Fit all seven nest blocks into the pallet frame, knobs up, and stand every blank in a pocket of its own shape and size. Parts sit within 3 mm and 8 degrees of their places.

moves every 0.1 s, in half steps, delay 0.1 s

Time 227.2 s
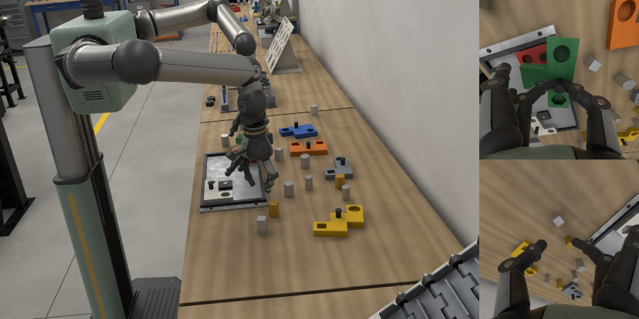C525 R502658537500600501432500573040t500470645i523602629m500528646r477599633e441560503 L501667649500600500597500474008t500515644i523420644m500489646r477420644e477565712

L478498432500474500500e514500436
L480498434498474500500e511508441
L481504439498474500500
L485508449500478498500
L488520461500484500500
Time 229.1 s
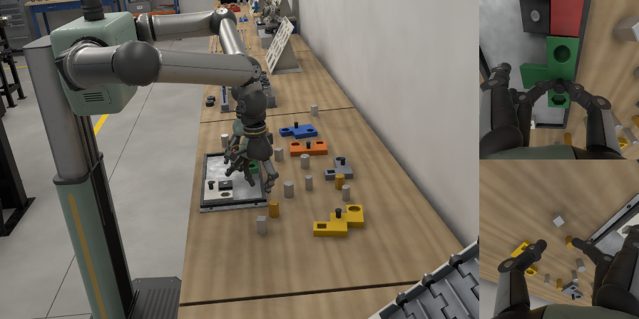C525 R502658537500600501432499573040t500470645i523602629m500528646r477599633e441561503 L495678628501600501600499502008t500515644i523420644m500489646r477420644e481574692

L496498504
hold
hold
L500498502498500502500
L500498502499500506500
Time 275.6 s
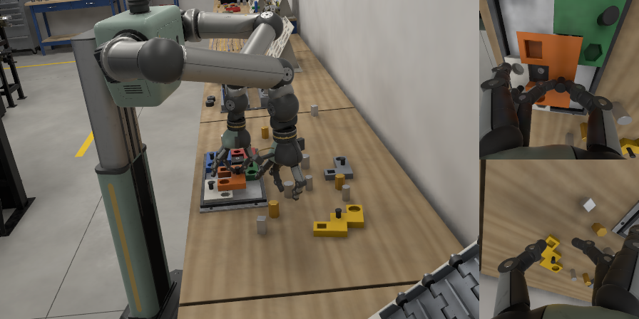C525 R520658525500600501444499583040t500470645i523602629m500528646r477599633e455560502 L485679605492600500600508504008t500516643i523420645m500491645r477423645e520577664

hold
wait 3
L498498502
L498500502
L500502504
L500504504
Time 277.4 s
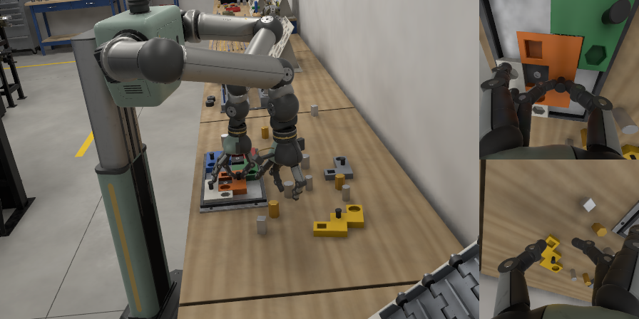C525 R520658525500600501444499583040t500470645i523602629m500528646r477599633e455560502 L485685605492600500600509504008t500516643i523420645m500491645r477423645e520580664

L498496502
hold
hold
hold
hold
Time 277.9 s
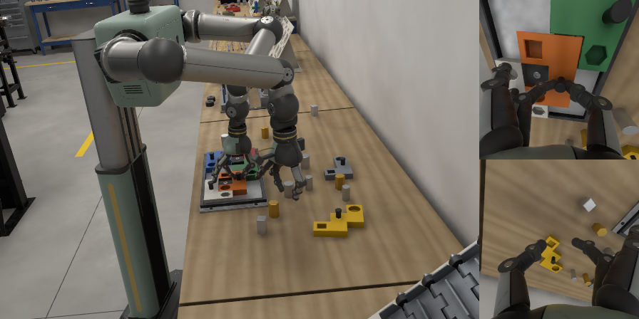C525 R520658525500600501444499583040t500470645i523602629m500528646r477599633e455560502 L485685605492600500600508504008t500516643i523420645m500491645r477423645e520580664

hold
L500500502t500484493m500523487
Lt500495498m500507497
Lt500501500m500500501
Lm500500499
Lt500501500m500500499
Lt500501500m500500499
Lt500504500i500499499m500497500r500498499
Lt500510501i500491495m500490501r500490495
Lt500515501i500486492m500486501r500483491
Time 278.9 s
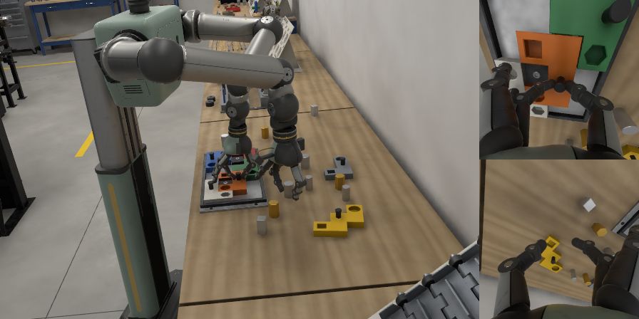C525 R520658525500600501444499583040t500470645i523602629m500528646r477599633e455560502 L485685605492600500600508504015t500519643i523420644m500486645r477422644e520580664

Lt500516502i500486492m500490501r500486492
L498500502t500515501i500489492r500488492
Lt500503501i500493495r500490492
Lt500497500i500492493r500492494
L498496502t500494500i500494494r500495496
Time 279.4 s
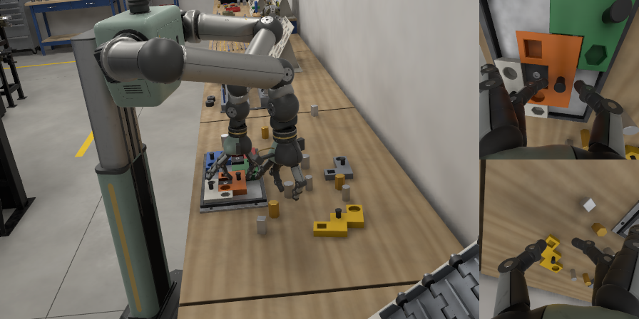C525 R520658525500600501444499583040t500470645i523602629m500528646r477599633e455560502 L485685605491600500600509504041t500534645i523403634m500475646r477401632e520581664

L498494502t500495500
L500490502
L500486502r500499499
L500480502i500499500
L498476502
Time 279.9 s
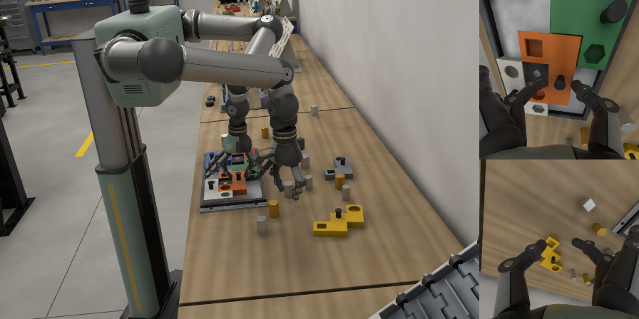C525 R520658525500600501444500583040t500470645i523602629m500528646r477599633e455560502 L485683604491600499600509504036t500528645i523398629m500475646r477399630e520579664

L498472502
L500470502500502500500
L506466503500506500500
L513466507500512500500
L525470510500518500500
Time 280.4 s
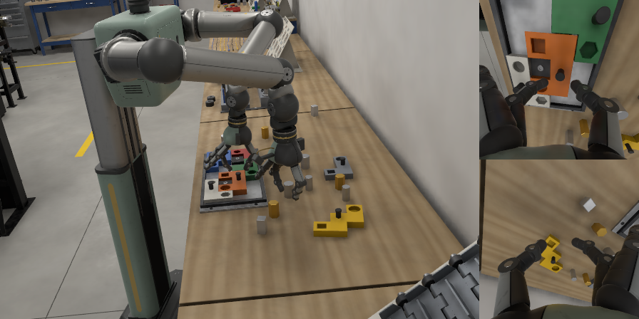C525 R520658525500600501444499583040t500470645i523602629m500528646r477599633e455560502 L486675605491600500600509501036t500528645i523397629m500475646r477399630e521573666

L535476511500526500500
L545484510500532498500
L549494510500534498500
L553498509500534498500
L553498507500534498500
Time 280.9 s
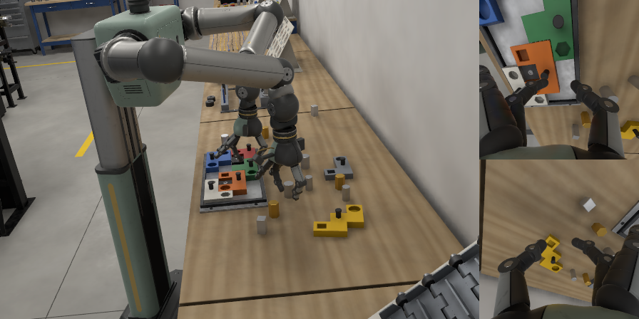C525 R520658525500600501444500583040t500470645i523602629m500528646r477599633e455560502 L498671607492600502596508474036t500528645i523397629m500475646r477399630e521567670

L551500510500534498500
L551500510498536498500
L549498514498536498500e499480506
L551498514498536498500
L553498511498534498500
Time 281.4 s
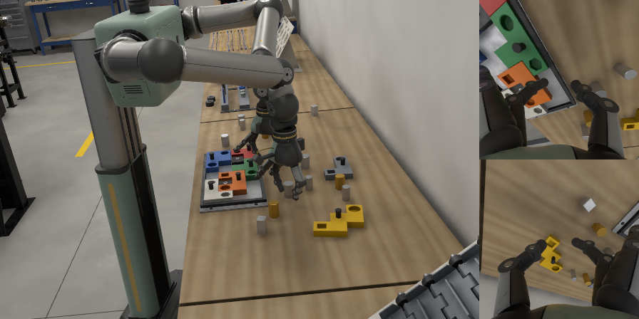C525 R520658525500600501444500583040t500470645i523602629m500528646r477599633e455561502 L512671609495600503582506443036t500528645i523397629m500475646r477399630e521562672

L553498511500534498500
L551500512500536498500
L551500512498536500500
L555498511498536498500
L553498511498534498500
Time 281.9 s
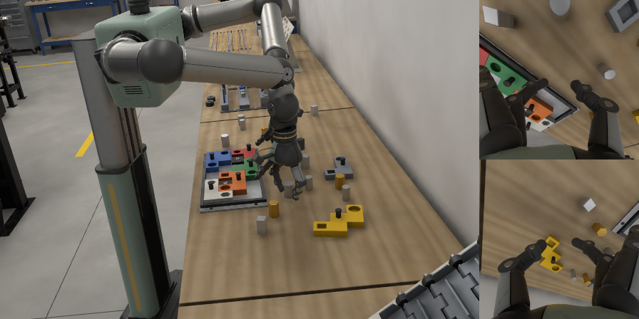C525 R520658525500600501444500583040t500470645i523602629m500528646r477599633e455560502 L527671612496600504559505419036t500528645i523397629m500475646r477399630e521559672

L549500512498534498500
L549502514498536498500
L547500514498536500500
L547498512498534500500
L549496510498534498500
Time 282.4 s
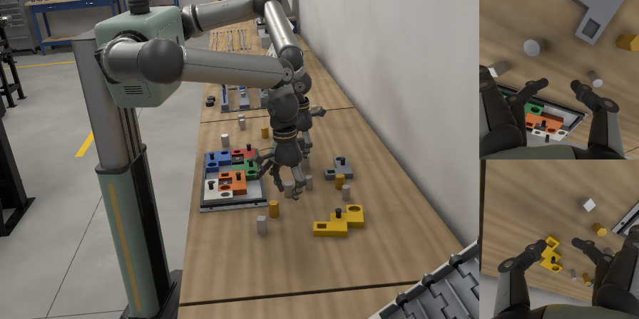C525 R520658525500600501444500583040t500470645i523602629m500528646r477599633e455560502 L541671614498600503529504404036t500528645i523397629m500475646r477399630e521558672

L551498510498536498500e501512494
L551498512498536498500e504522498
L551498512498534500500e504524496
L551498514498534500500e501524492
L553498513498536500500e501526488
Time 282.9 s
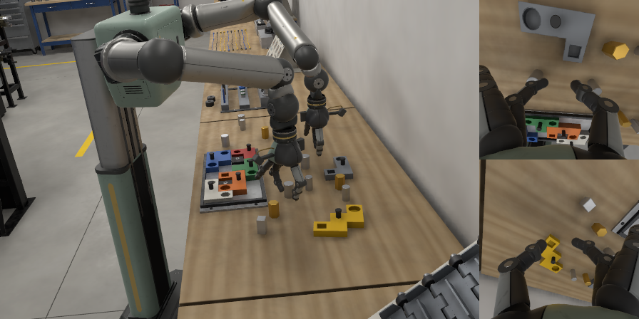C525 R520658525500600501444500583040t500470645i523602629m500528646r477599633e455560502 L556671617499600502496502400036t500528645i523397629m500475646r477399630e521561672

L552502516498536498500e501530488
L549500514498536498500e499528484
L545504514500534500500e496532474
L543506512498534500500e494532472
L533516507498534500500
